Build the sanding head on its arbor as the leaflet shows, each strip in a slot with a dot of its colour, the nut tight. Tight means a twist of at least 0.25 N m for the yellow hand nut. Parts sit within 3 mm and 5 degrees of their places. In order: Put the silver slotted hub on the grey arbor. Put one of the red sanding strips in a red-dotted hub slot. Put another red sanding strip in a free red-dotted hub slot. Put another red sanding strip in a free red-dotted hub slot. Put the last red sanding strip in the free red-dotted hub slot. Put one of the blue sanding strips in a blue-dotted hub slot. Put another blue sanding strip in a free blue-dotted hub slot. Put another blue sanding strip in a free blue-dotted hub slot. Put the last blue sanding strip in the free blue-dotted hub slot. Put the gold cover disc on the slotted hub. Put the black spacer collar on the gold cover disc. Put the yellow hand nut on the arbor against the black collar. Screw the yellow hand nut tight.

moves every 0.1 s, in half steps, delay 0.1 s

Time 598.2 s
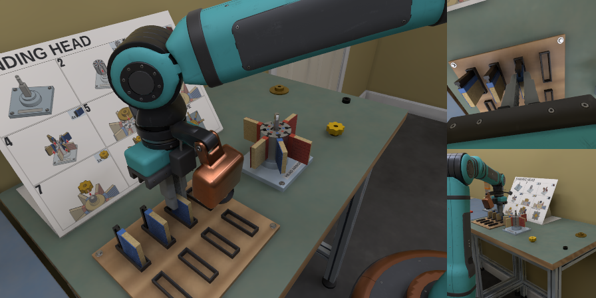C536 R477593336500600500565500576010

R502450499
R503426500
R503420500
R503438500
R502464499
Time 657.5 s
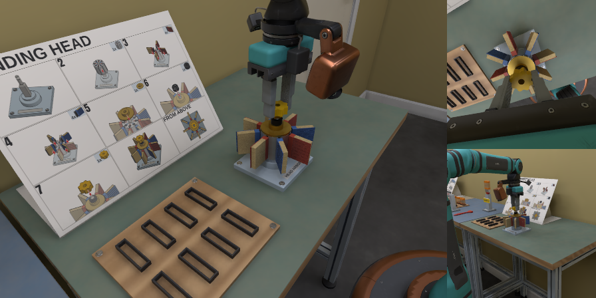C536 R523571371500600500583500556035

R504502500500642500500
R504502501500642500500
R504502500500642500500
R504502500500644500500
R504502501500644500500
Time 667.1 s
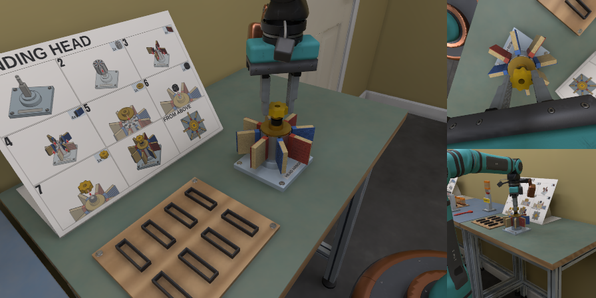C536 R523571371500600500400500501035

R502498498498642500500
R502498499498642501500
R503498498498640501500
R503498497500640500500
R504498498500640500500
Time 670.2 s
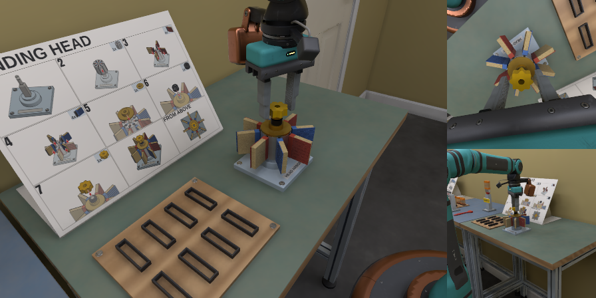C536 R523572371500600500417500444048

R503498500499360502500
R502498499498358501500
R502498499498358501500
R502498499500360500500
R502498500500360500500
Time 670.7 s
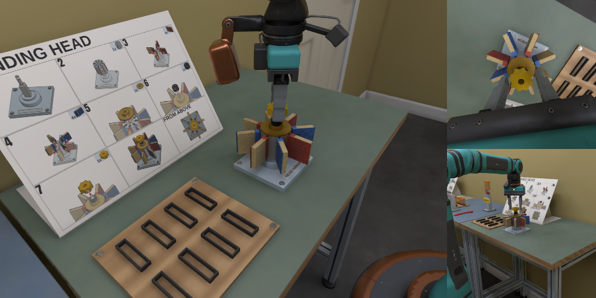C536 R523572371500600500501500400048

R502496498500360500500
R503496499500360500500
R503496499500360500500
R503498500500360500500
R503498500500360500500
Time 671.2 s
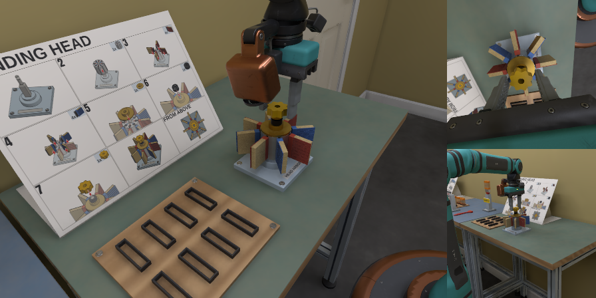C536 R523571371500600500584500445048

R502498499500360500500
R502498499500360500500
R502498500500360500500
R502498498500382500500
R503498499500424500500
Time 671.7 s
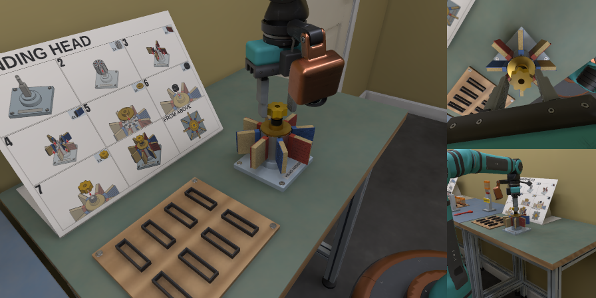C536 R523572371500600500595500530048

hold
hold
hold
hold
R503496500500500500460
R503496500500500500460
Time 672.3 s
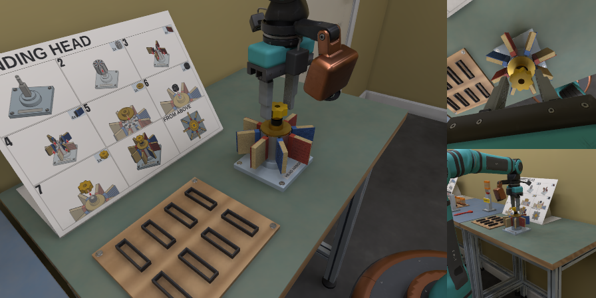C536 R523572371500600500580500559048

R503496500500500500460
R503498500500500500490
R503498500500508500490
R503498500500544500490
R501498498500586500500
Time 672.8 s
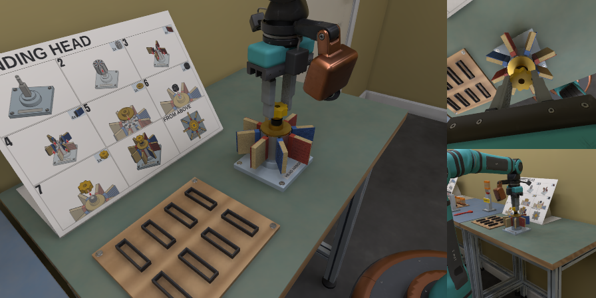C536 R523572371500600500581500558035

R501498498500620500500
R501498498500636500500
R502498499500640500500
R502498498500640500500
R502498500500640500500
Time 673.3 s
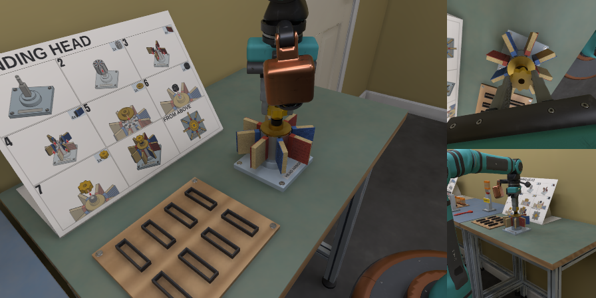C536 R523572371500600500598500479035

R502498499500640500500
R502498499500640500500
R502498499500640500500
R501498498500640500500
R501498498500640500500
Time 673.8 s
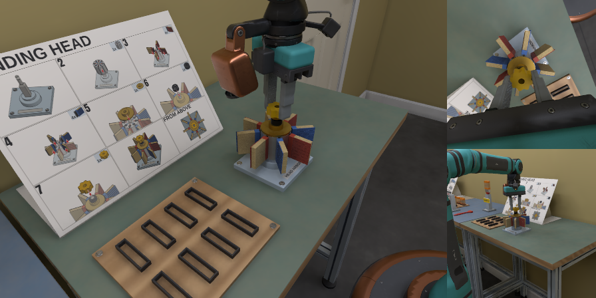C536 R523572371500600500546500411035

R502498499500640500500
R502498498500640500500
R502498498500642500500
R501498497500642500500
R502498499500642500500
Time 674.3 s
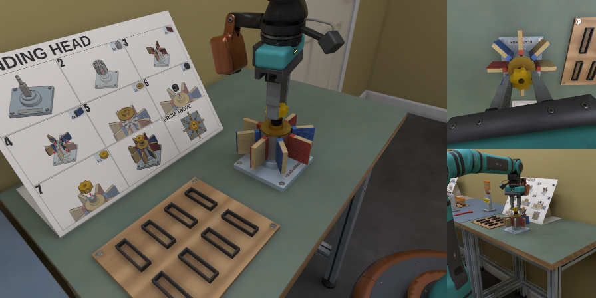C536 R523572371500600500452500412035

R502498499500640500500
R501498498500640500500
R501498498500640500500
R501498498500640500500
R500498498500640500500
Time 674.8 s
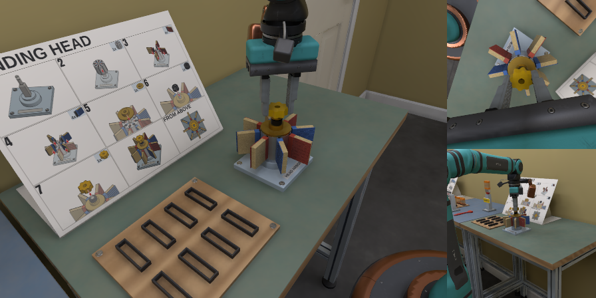C536 R523572371500600500400500501035

R502498498500640500500
R501498497500640500500
R502498499500640500500
R502498499500640500500
R501498498500640500500
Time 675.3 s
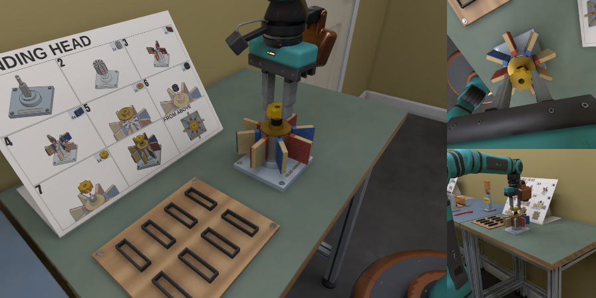C536 R523572371500600500445500584035

R501498498500634500500
R501498498500598500500
hold
R500498500500520500500
hold
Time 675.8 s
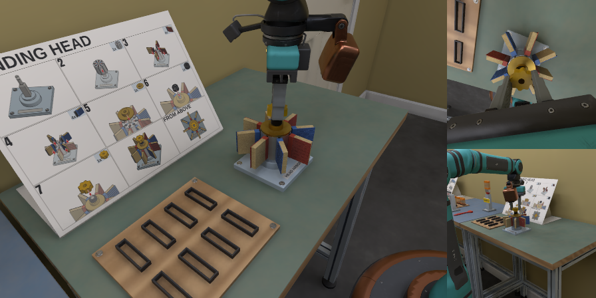C536 R523572371500600500513500599035

hold
hold
R500498500500500500514
R500498500500500500513
hold
R502496498500498500500
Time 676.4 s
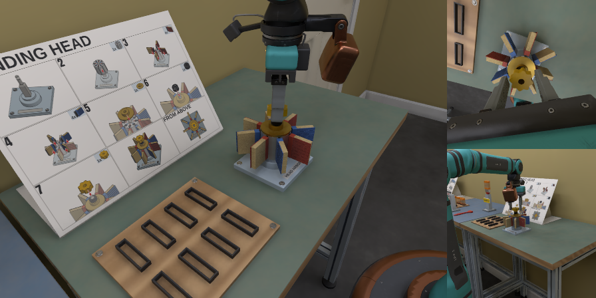C536 R523572371500600500515500599049

R504496497500474500500
R504496497500434500500
R504498497500394500500
R502498500500370500500
R502498498500362500500
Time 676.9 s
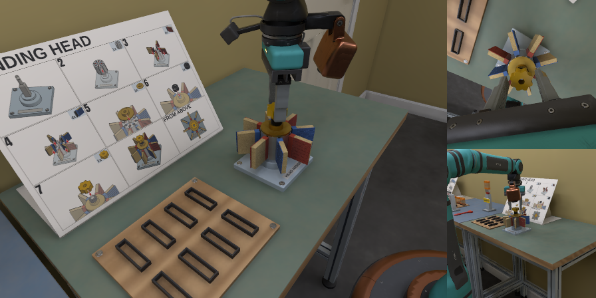C536 R523572371500600500496500600048

R503498499500360500500
R503498499502360501500
R503498500502360501500
R502498499501360502500
R504496498500360500500
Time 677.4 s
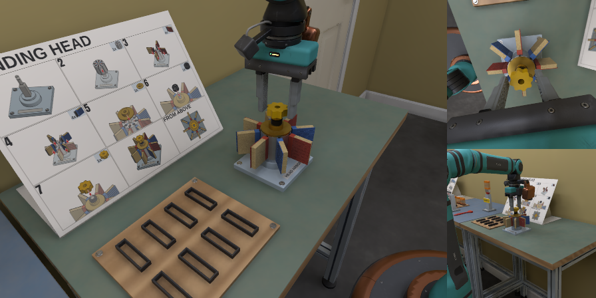C536 R523572371500600500411500546048

R501496498500360500500
R502496500500360500500
R502498500500360502500
R503498499499360502500
R503498499499360502500
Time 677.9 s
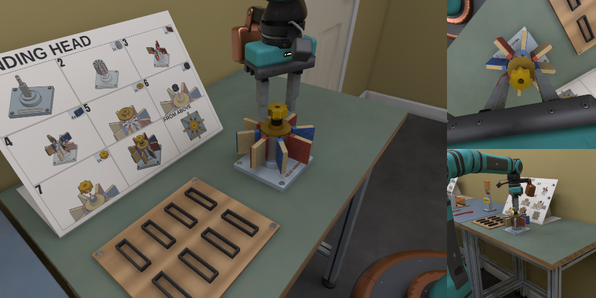C536 R522572371500600500412500452048

R503498500500358500500
R503498500500358500500
R502498499500360500500
R501498498500360500500
R502498498500360500500
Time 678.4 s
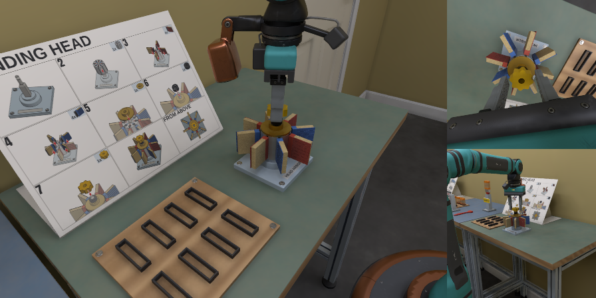C536 R523572371500600500492500400048

R502498498500360500500
R503498499500360500500
R503498499500360500500
R503498500500360500500
R503496500500360500500
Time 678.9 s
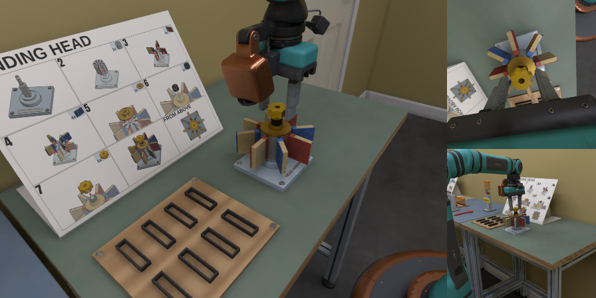C536 R522572371500600500578500437048

R503496501500360500500
R502496499500360500500
R502498498500360498500
R502498498500382498500
R503498499500424500500
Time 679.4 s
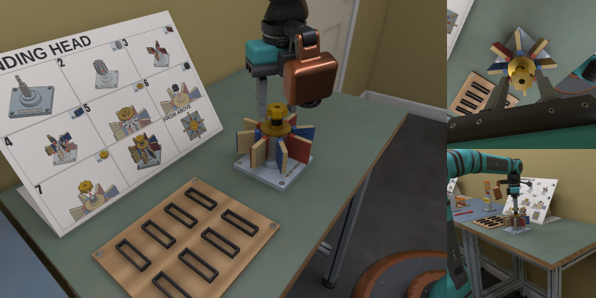C536 R523572371499600500595500530048

R503498499
R503498499500490500500
hold
hold
R501498498500500500460
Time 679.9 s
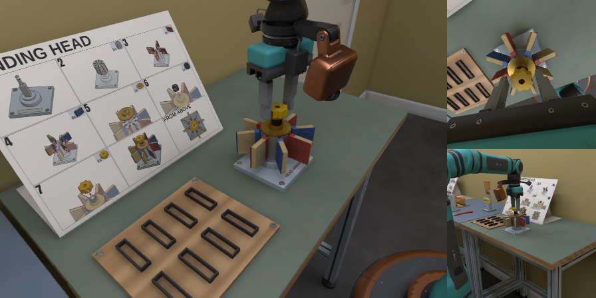C536 R523572371500600500580500560048

R501498498500500500460
R503498500500500500462
hold
R501498498500508500500
R501498498500544500500
R501498498500586500500
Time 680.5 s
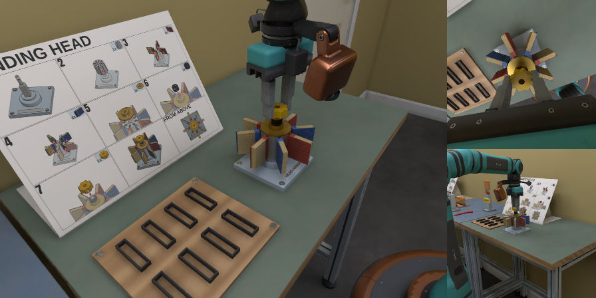C536 R523572371500600500580500559035

R502498497500620500500
R502498496500636500500
R501498498500640500500
R502498498500642500500
R502498498500640500500
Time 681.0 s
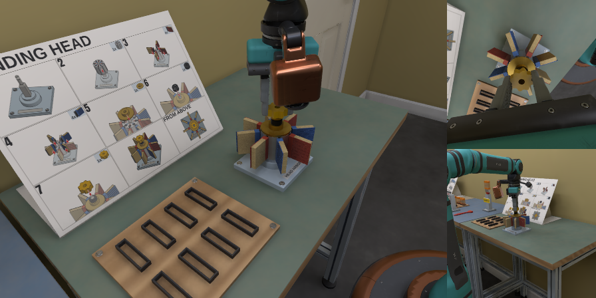C536 R523572371500600500599500489035

R501498497500640500500
R501498497500640500500
R500498497500640500500
R500498497500642500500
R501498498500640500500
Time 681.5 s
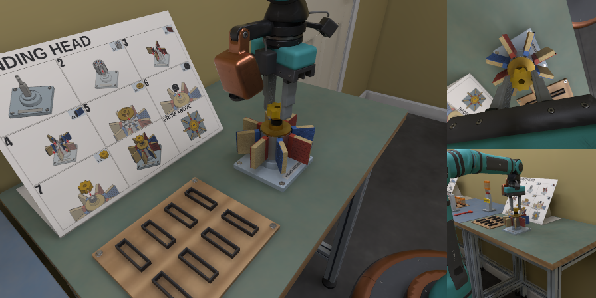C536 R523572371500600500546500411035

R501498498500640500500
R500498498500640500500
R500498498500642500500
R499498498500642500500
R502498499500640500500
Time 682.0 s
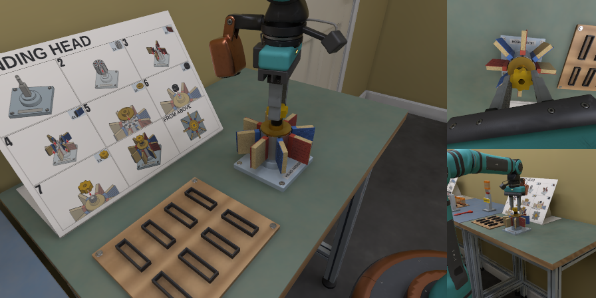C536 R523572371500600500452500412035

R502498499500640500500
R501498498500640500500
R501498498500640500500
R501498498500640500500
R502498498500640500500
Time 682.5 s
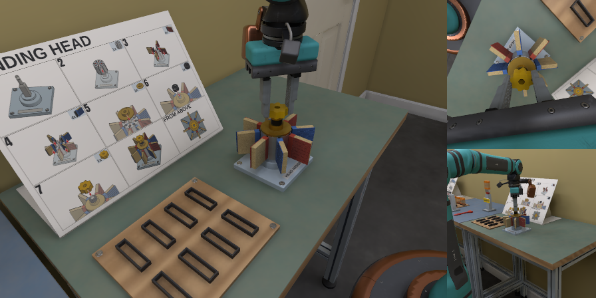C536 R523572371500600500400500491035

R502498500500642500500
R502498499500642500500
R502498499500642500500
R502498499500640500500
R503498500500640500500
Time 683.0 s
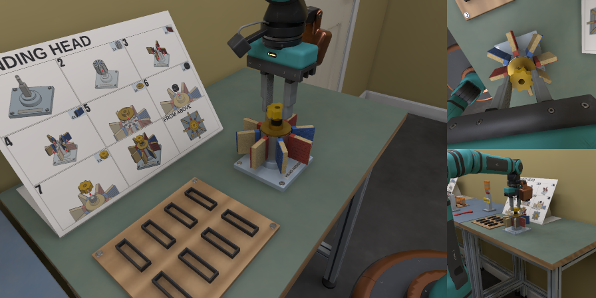C536 R523572371500600500438500578035

R503498499500632500500
R502498499500596500500
R502498498500554500500
hold
hold
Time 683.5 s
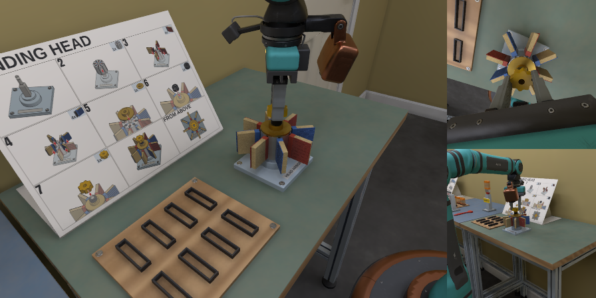C536 R523572371500600500512500599035

hold
hold
R502498498500500500514
R502498498500500500513
hold
hold
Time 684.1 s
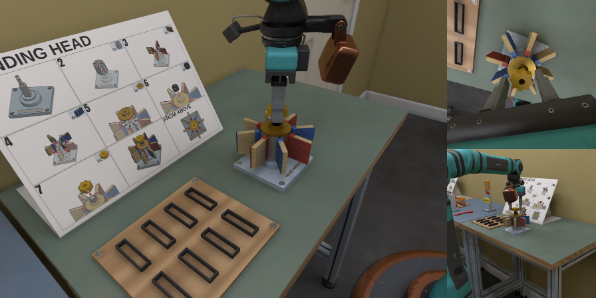C536 R523572371500600500514500599048

R502498500500478500500
R504498499500436500500
R504498499500394500500
R504496500500370502500
R502496498500362502500
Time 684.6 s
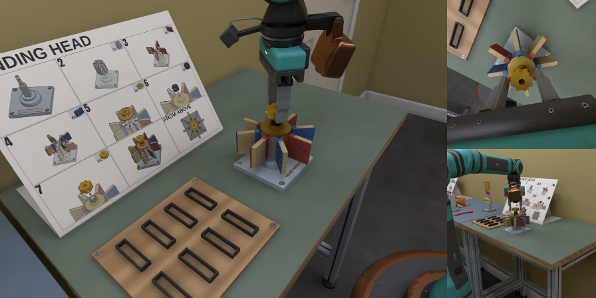C536 R523572371500600500479500598048

R503496499499360502500
R501498498502360501500
R501498498502360501500
R502498499501360502500
R502498499500360500500
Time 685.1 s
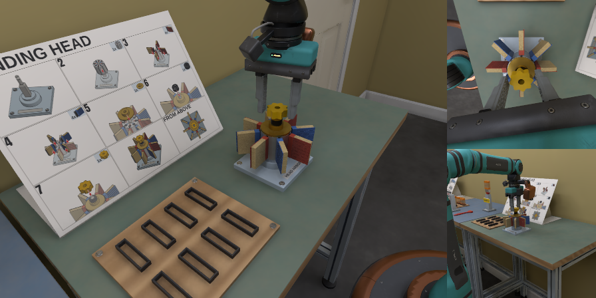C536 R523572371500600500407500537048

R502498499500360500500
R502498500500360500500
R502498498500358502500
R503498499499358502500
R503498499501360503500
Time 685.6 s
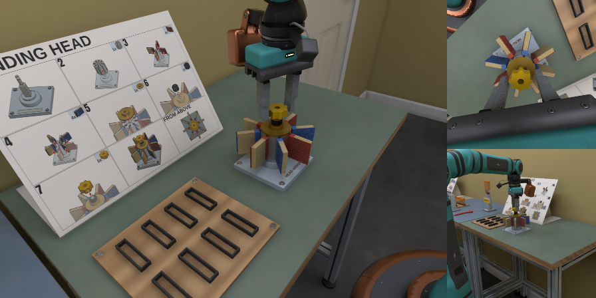C536 R522572371500600500418500443048

R503496500502360501500
R504496499500360500500
R504496498500360500500
R502498499500360500500
R502498500500360500500
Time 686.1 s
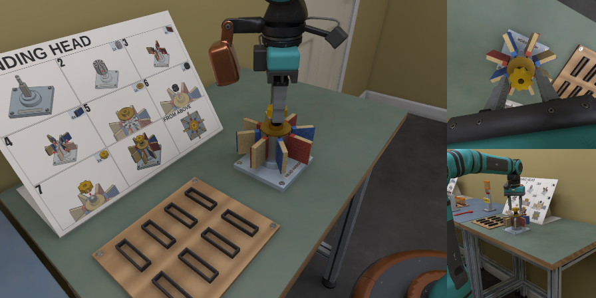C536 R523572371500600500501500400048

R502498500500382500500
R503498499500424500500
hold
hold
hold
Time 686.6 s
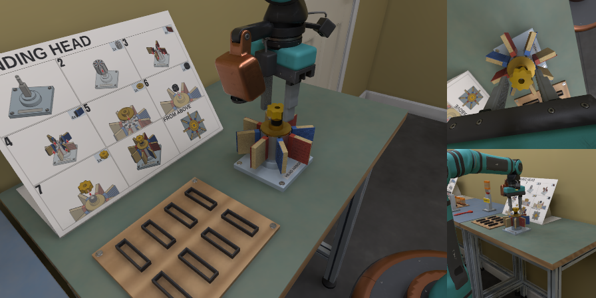C536 R523572371500600500560500420048

hold
R503498500500500500460
R503498500500500500460
R503498500500500500460
hold
R503498500500508500500
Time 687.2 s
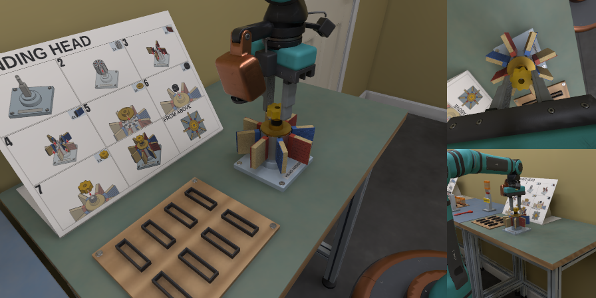C536 R523572371500600500560500420035

R503498500500542500500
R503498500500582500500
R503498499500614500500
R503498499500628500500
R502498499500632500500
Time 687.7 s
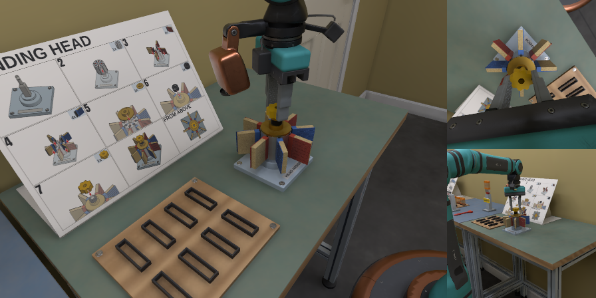C536 R523572371500600500520500402035

R504498498500634500500
R504498500500634500500
R504498499500634500500
R504498498500634500500
R503498498500634500500
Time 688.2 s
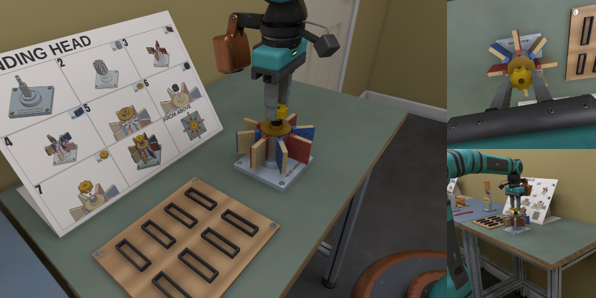C536 R523572371500600500434500425035

R503498497500634500500
R504498498500634500500
R503498497500634500500
R502498498500634500500
R502498498500634500500
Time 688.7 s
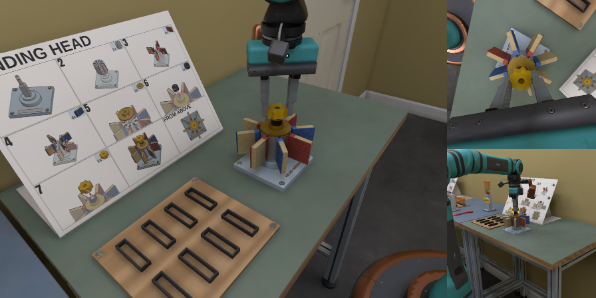C536 R523572371500600500400500500035

R502498498500634500500
R501498497500634500500
R502498499500626500500
R501498499500592500500
R501498498500554500500
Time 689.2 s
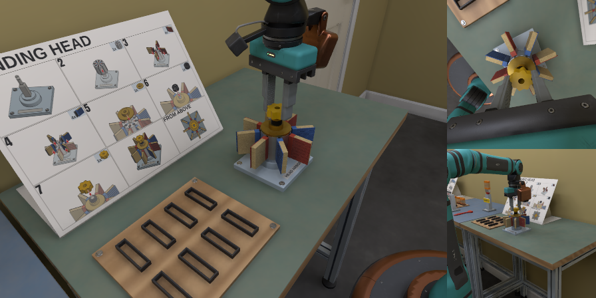C536 R523572371500600500446500584035

hold
hold
hold
hold
R501498498500506500525
hold
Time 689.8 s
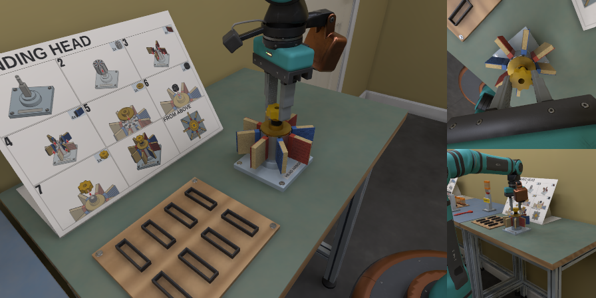C536 R523572371500600500458500591035

hold
hold
hold
hold
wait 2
R503484499
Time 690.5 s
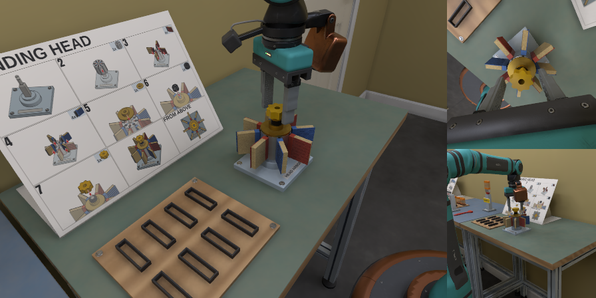C536 R523573371500600500459500591060

R503464499
R503430499
R501396498
R503384497
R503396497
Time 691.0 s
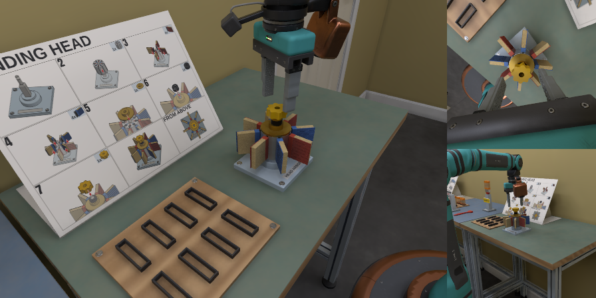C536 R523564371500600500460500592060

R503426497
R503458499
hold
hold
hold
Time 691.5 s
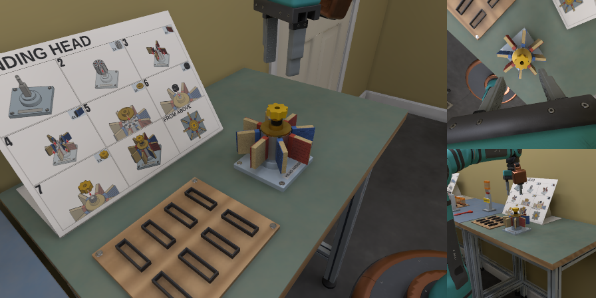C536 R523550371500600500460500592060

hold
hold
hold
hold
hold
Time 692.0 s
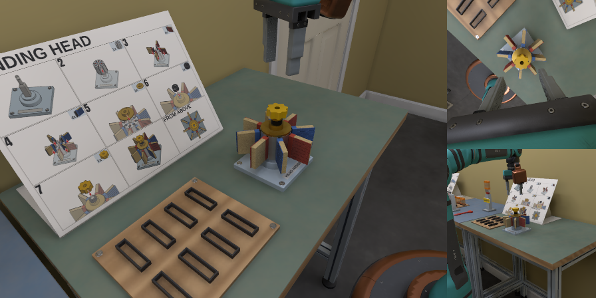C536 R523550371500600500460500592060

hold
hold
hold
hold
hold
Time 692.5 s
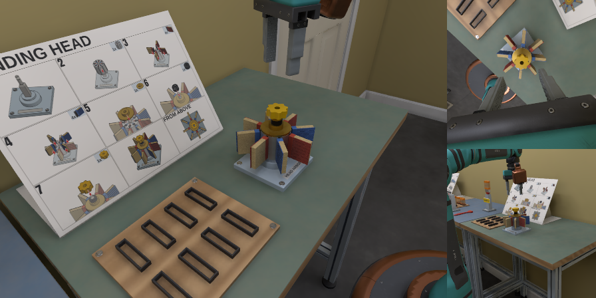C536 R523550371500600500460500592060

done
